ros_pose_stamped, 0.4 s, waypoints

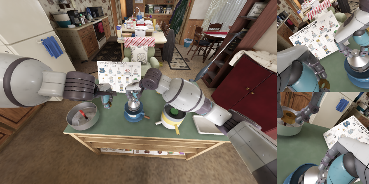R 612 38 965, 0 1 -100, 64 77 0, 23, tips 22 35 153, 30 77 155, 6 80 154. L 525 171 1039, 0 0 -100, -100 -7 0, 27, tips 21 -31 153, 30 -77 154, 6 -79 155. Base. Head 0 45. Camera 191 0 1458, 71 0 -71, 0 -100 0
right_pose: {position: {x: 0.6122, y: 0.0380, z: 0.9648}, orientation: {x: -0.341, y: -0.940, z: -0.003, w: 0.000}}
right_gripper: {position: 0.0226}
right_thumb: {thumb_x: 0.0217, thumb_y: 0.0352, thumb_z: 0.1531}
right_index: {index_x: 0.0296, index_y: 0.0768, index_z: 0.1545}
right_middle: {middle_x: 0.0055, middle_y: 0.0797, middle_z: 0.1543}
left_pose: {position: {x: 0.5251, y: 0.1709, z: 1.0393}, orientation: {x: 0.731, y: -0.682, z: -0.002, w: 0.002}}
left_gripper: {position: 0.0266}
left_thumb: {thumb_x: 0.0212, thumb_y: -0.0310, thumb_z: 0.1531}
left_index: {index_x: 0.0295, index_y: -0.0766, index_z: 0.1545}
left_middle: {middle_x: 0.0060, middle_y: -0.0793, middle_z: 0.1548}
base: {forward: 0.0000, left: 0.0000, turn_left: 0.000}
head: {pan: 0.002, tilt: 0.784}

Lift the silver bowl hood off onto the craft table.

right_pose: {position: {x: 0.6129, y: 0.0372, z: 0.9861}, orientation: {x: -0.341, y: -0.940, z: -0.003, w: 0.000}}
right_gripper: {position: 0.0077}
right_thumb: {thumb_x: 0.0235, thumb_y: 0.0563, thumb_z: 0.1471}
right_index: {index_x: 0.0290, index_y: 0.0644, index_z: 0.1502}
right_middle: {middle_x: 0.0065, middle_y: 0.0728, middle_z: 0.1514}
left_pose: {position: {x: 0.5251, y: 0.1710, z: 1.0398}, orientation: {x: 0.731, y: -0.682, z: -0.002, w: 0.002}}
left_gripper: {position: 0.0115}
left_thumb: {thumb_x: 0.0225, thumb_y: -0.0510, thumb_z: 0.1480}
left_index: {index_x: 0.0295, index_y: -0.0686, index_z: 0.1515}
left_middle: {middle_x: 0.0070, middle_y: -0.0683, middle_z: 0.1498}
